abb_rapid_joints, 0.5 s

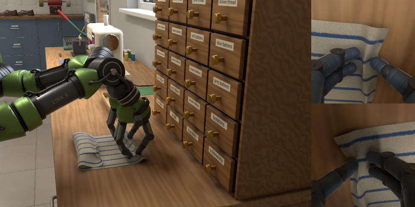R joints -17 5 105 -11 -73 -163, 536 -102 17, -2 0 -100, -100 0 2, 11, tips 0 -15 145, 12 12 147, -12 14 147. L joints -28 10 99 -18 -74 -152, 535 14 17, -2 0 -100, 100 0 -2, 15, tips 0 18 145, 12 -13 146, -12 -15 146. Torso joints 548. Base. Camera 341 -925 426, 28 91 -31, 96 -30 1
T_ROB_R: MoveAbsJ [-17.0,5.2,104.9,-11.1,-72.9,-163.3], vmax, fine, tool0;
T_ROB_R: g_MoveTo 11.2;
T_ROB_R: Set_thumb [0.0,-15.2,145.0];
T_ROB_R: Set_index [11.5,12.2,146.7];
T_ROB_R: Set_middle [-11.5,14.1,146.7];
T_ROB_L: MoveAbsJ [-28.0,10.2,98.6,-17.8,-74.0,-152.5], vmax, fine, tool0;
T_ROB_L: g_MoveTo 14.9;
T_ROB_L: Set_thumb [0.0,17.8,144.7];
T_ROB_L: Set_index [11.5,-13.0,146.3];
T_ROB_L: Set_middle [-11.5,-15.4,146.2];
Set_torso [547.8];
Set_base [0.0,0.0,0.0];

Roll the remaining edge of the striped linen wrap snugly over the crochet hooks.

T_ROB_R: MoveAbsJ [-17.1,4.7,105.2,-11.0,-73.3,-163.3], vmax, fine, tool0;
T_ROB_R: g_MoveTo 0.1;
T_ROB_R: Set_thumb [0.0,-6.1,145.4];
T_ROB_R: Set_index [11.5,1.8,146.9];
T_ROB_R: Set_middle [-11.5,4.8,146.8];
T_ROB_L: MoveAbsJ [-28.2,9.7,98.7,-17.6,-74.4,-152.5], vmax, fine, tool0;
T_ROB_L: g_MoveTo 1.7;
T_ROB_L: Set_thumb [0.0,11.5,145.8];
T_ROB_L: Set_index [11.5,-4.9,146.5];
T_ROB_L: Set_middle [-11.5,-7.2,146.6];
Set_base [-0.1,0.0,0.0];
